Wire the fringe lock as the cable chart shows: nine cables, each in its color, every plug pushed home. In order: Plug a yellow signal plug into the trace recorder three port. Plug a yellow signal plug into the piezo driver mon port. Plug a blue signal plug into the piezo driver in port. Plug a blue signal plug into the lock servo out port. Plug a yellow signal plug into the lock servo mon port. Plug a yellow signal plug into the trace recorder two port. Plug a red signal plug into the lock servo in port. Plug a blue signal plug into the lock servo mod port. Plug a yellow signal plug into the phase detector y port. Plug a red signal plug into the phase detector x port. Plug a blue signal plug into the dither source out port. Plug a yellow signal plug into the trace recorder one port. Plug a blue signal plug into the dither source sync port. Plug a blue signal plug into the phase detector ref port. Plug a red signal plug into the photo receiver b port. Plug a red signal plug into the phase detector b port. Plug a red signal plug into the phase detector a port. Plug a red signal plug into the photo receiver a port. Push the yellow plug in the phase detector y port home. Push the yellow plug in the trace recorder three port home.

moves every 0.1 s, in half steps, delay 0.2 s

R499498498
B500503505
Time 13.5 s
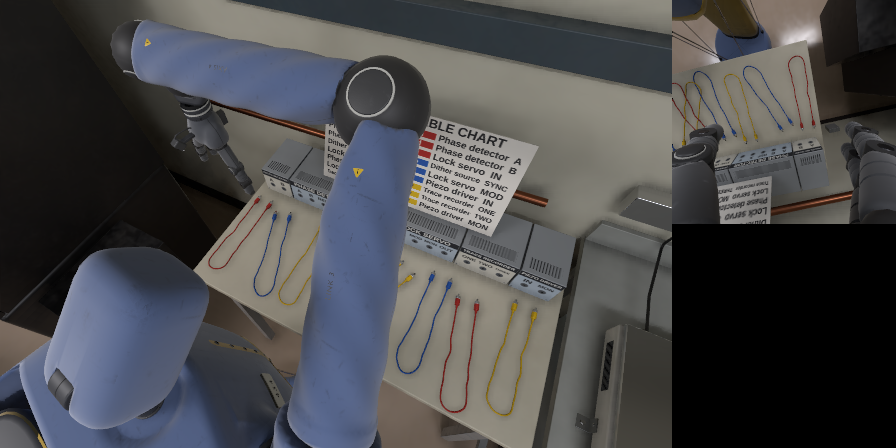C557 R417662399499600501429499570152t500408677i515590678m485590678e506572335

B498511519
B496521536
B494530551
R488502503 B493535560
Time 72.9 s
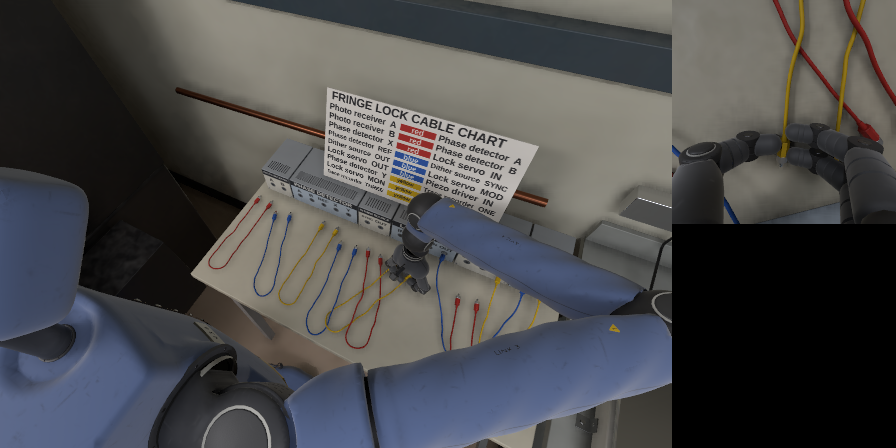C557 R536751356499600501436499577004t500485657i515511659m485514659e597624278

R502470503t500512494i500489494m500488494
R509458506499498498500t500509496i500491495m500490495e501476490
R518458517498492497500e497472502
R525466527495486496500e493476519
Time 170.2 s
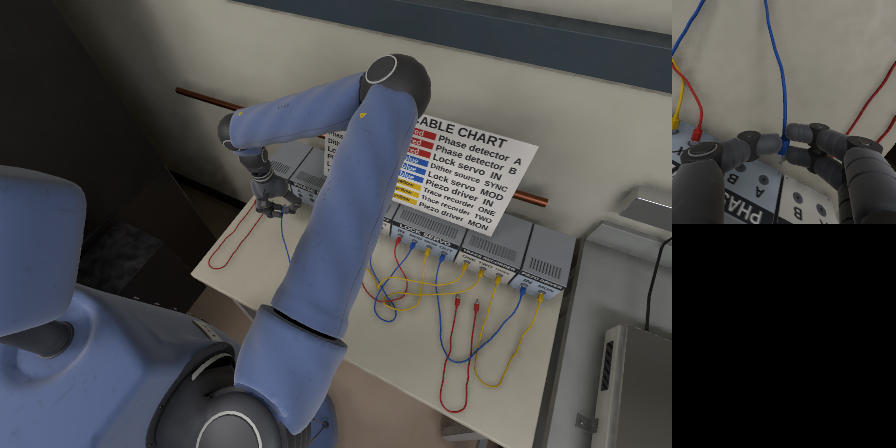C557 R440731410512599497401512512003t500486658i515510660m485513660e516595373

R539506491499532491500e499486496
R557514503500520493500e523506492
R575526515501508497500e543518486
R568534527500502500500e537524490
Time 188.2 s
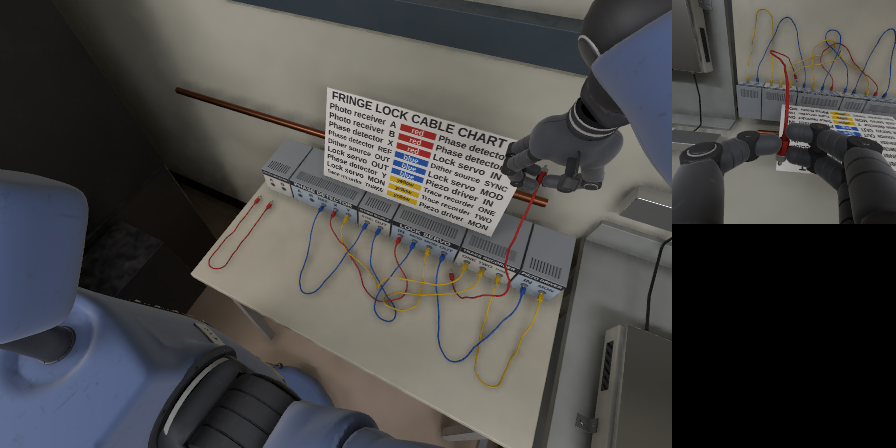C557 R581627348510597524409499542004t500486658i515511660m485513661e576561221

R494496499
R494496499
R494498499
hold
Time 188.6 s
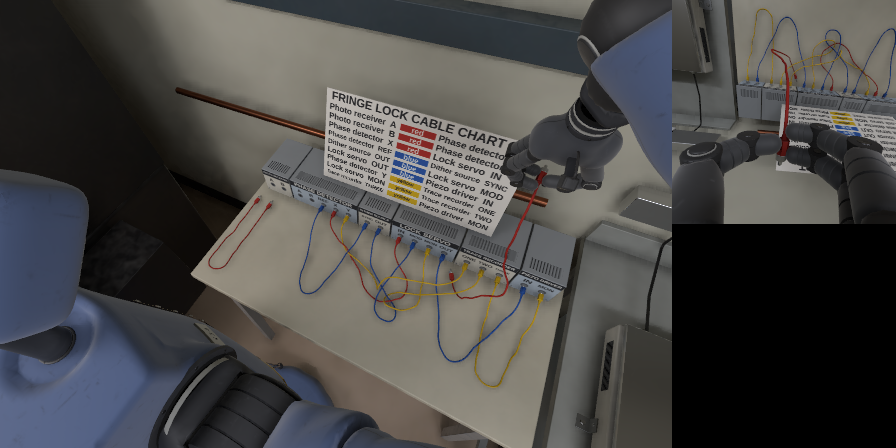C557 R580626348510597524409499542004t500485658i515511660m485513661e576560221

hold
hold
hold
R494494499
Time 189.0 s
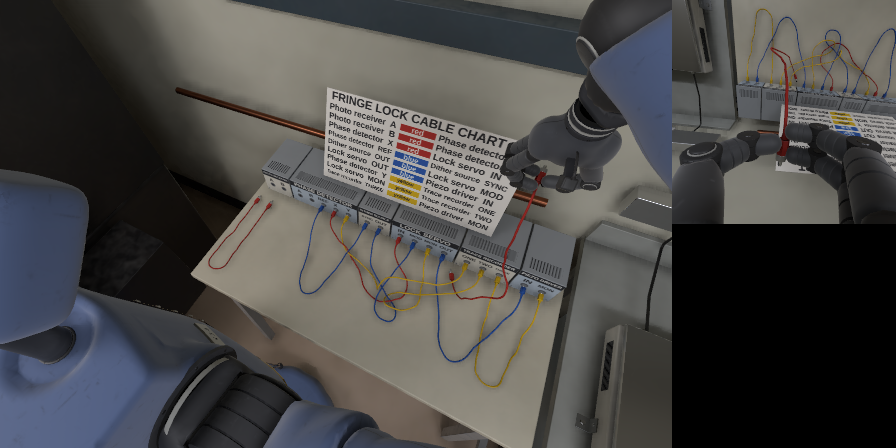C557 R580627348510597524409499542003t500485658i515510660m485512660e576561221

R496488498e503498498
R497478499e503486498
R496466501e504474499
R494456499e504468499
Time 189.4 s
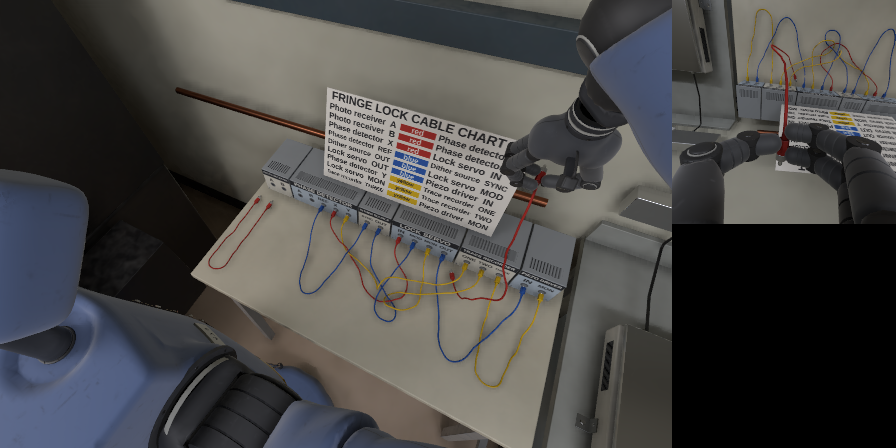C557 R580626347510597524409499542003t500485658i515510660m485512660e576560220

R496448498e503462498
R496444498e502460499
R496446498e502460499
R497452499e503464501
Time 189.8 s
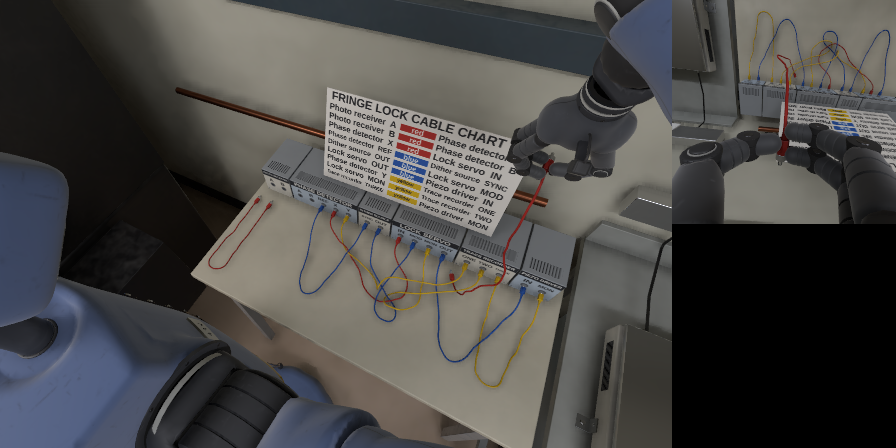C557 R580617348510597524409499542003t500485658i515510660m485512660e575552221

R496458501e504466499
R496458501e504466499
R497454499e503466498
R496456498e503468498
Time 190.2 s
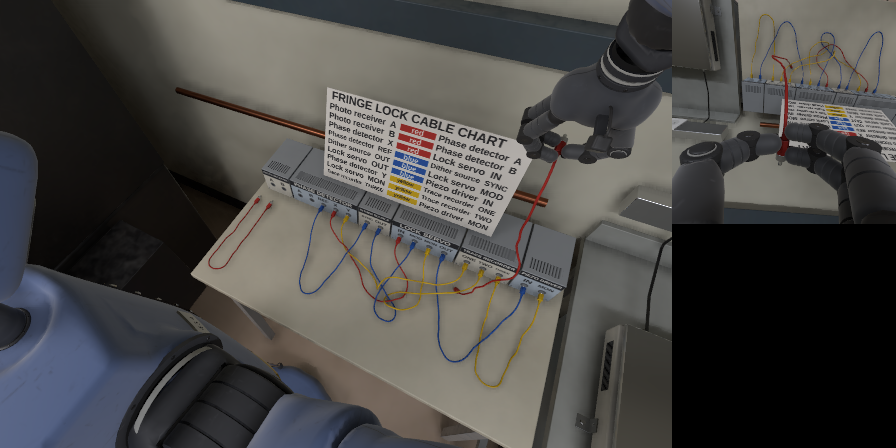C557 R580607348510597524409499542003t500485658i515510660m485512660e575542221

R494456499e503468498
R494458499e504468499
R496458498e504466499
R497458499e505466497
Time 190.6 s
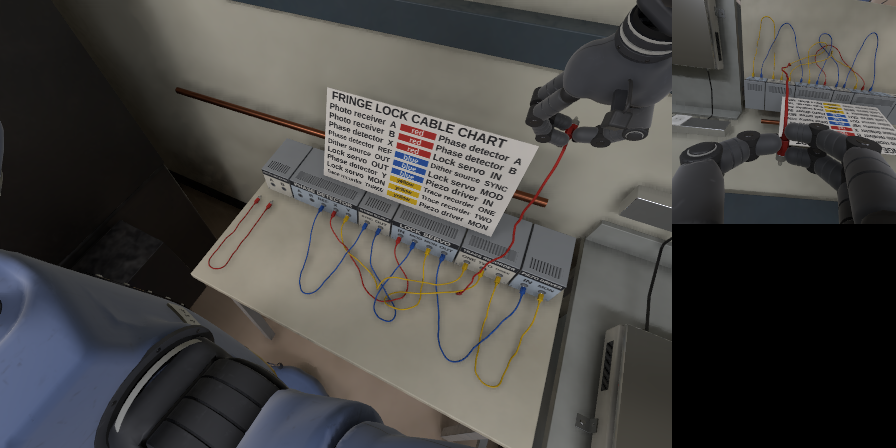C557 R580598348510597524409499542003t500485658i515510660m485512660e575533221

R496456501e503464498
R494456499e503466498
R496456498e503468498
R496458498e506470498
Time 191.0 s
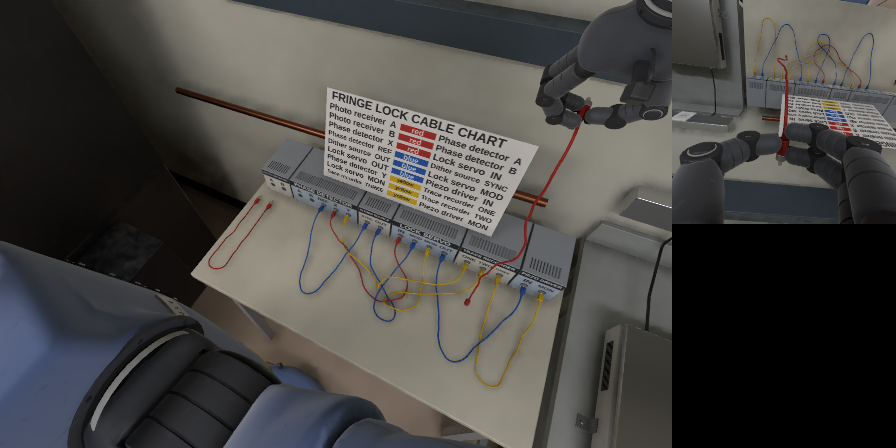C557 R580590348510597524409499542003t500485658i515510660m485512660e575524221

R496458498e506468498
R494464499e506468498
R494474499e506476498
R494484499
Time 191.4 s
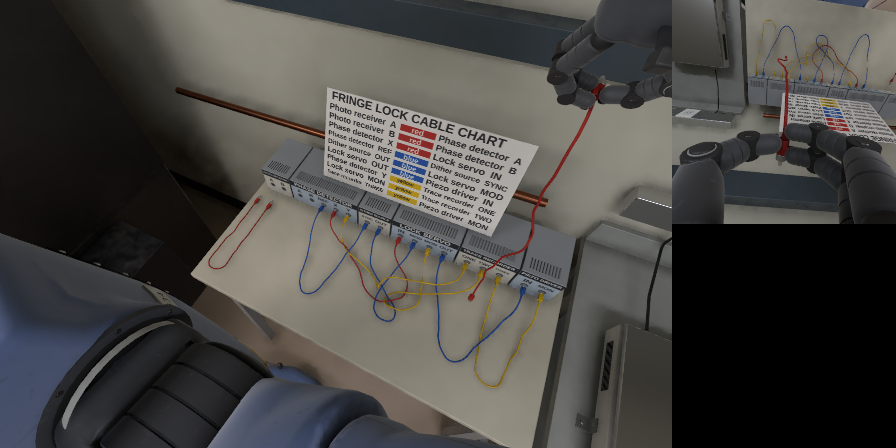C557 R580581347510597524409499542003t500485658i515510660m485512660e575516221

hold
R497496499
hold
hold
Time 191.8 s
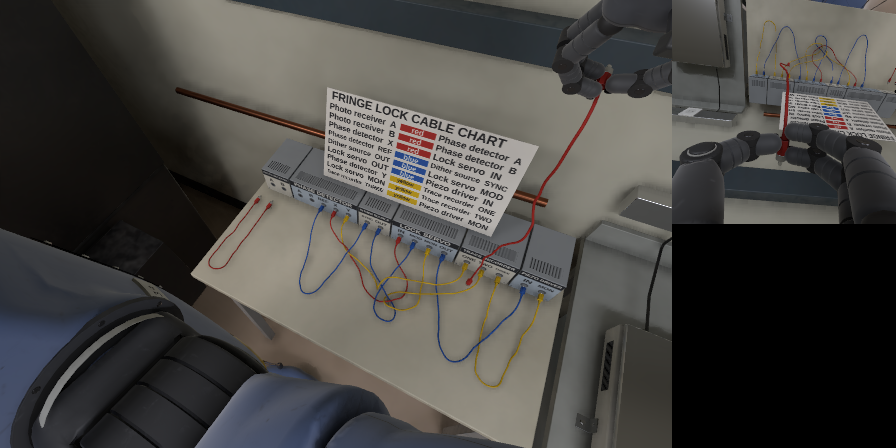C557 R580578348510597524409499542003t500485658i515510660m485512660e576512221

hold
hold
hold
hold
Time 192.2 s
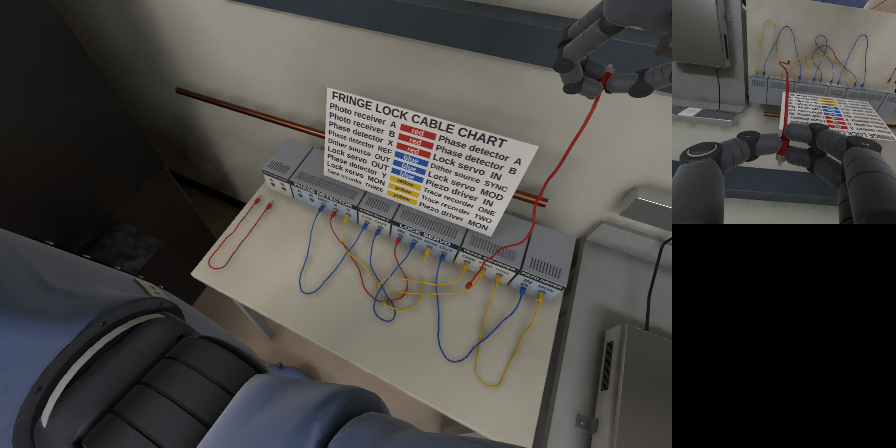C557 R580578348510597524409499542003t500485658i515510660m485512660e576512221

hold
hold
hold
hold
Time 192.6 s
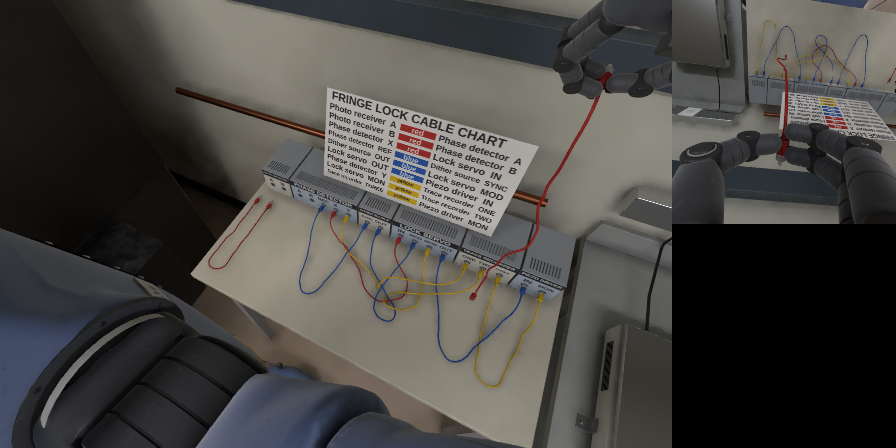C557 R580578348510597524409499542003t500485658i515510660m485512660e576512221

hold
hold
hold
hold
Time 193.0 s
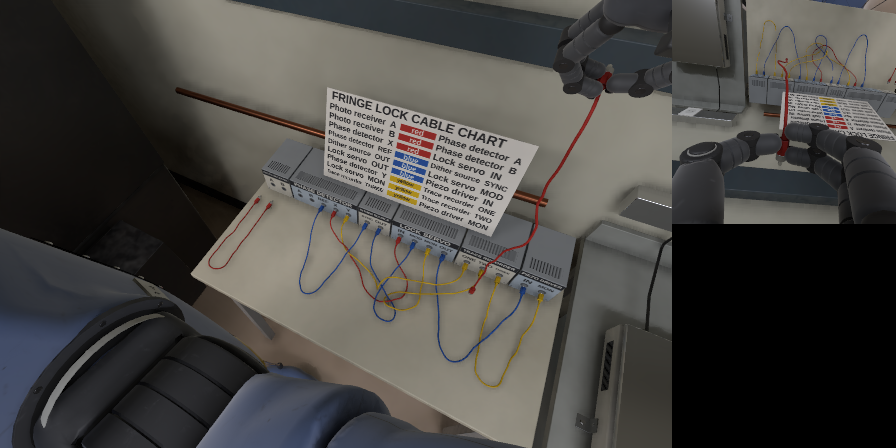C557 R580578348510597524409499542003t500485658i515510660m485512660e576512221

hold
hold
hold
hold
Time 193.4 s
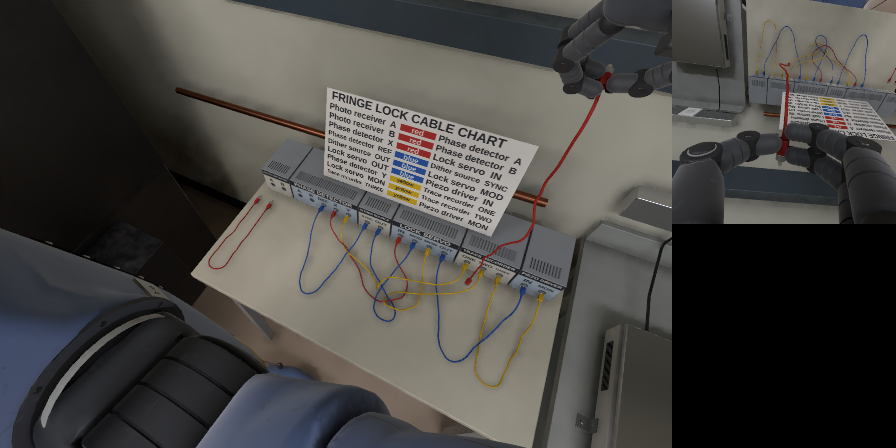C557 R580578348510597524409499542003t500485658i515510660m485512660e576512221

hold
hold
hold
hold
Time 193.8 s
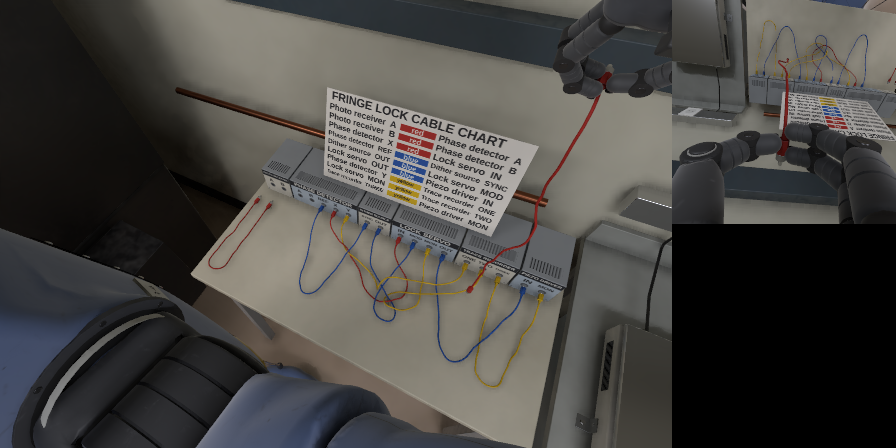C557 R580578348510597524409499542003t500485658i515510660m485512660e576512221

hold
hold
hold
hold
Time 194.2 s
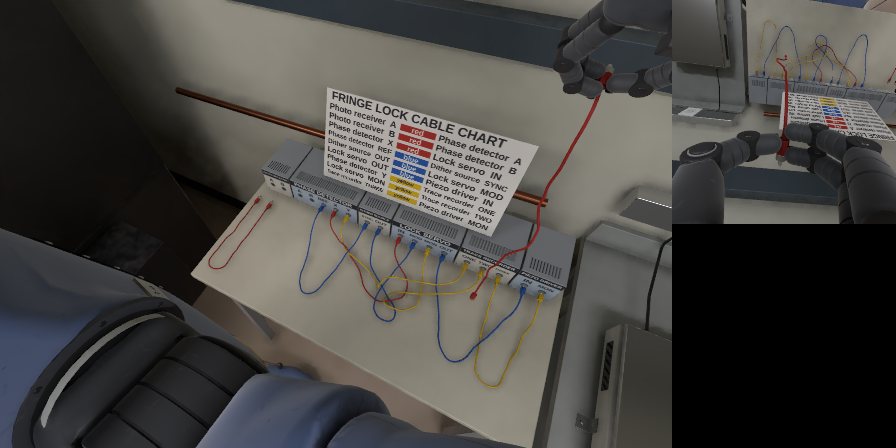C557 R580578348510597524409499542003t500485658i515510660m485512660e576512221

hold
hold
hold
hold
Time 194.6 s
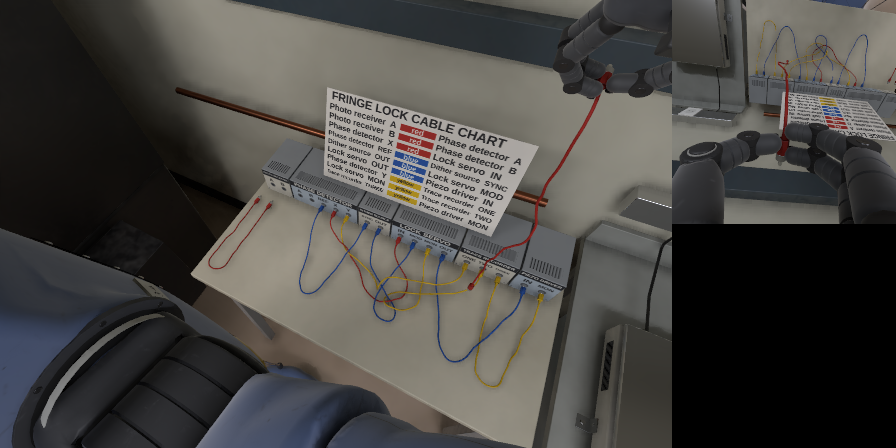C557 R580578348510597524409499542003t500485658i515510660m485512660e576512221

hold
hold
hold
hold
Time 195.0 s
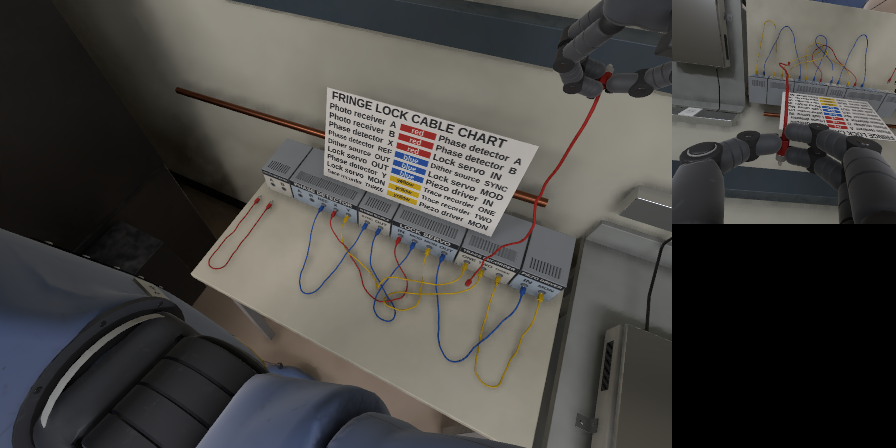C557 R580578348510597524409499542003t500485658i515510660m485512660e576512221

hold
hold
hold
R489496502
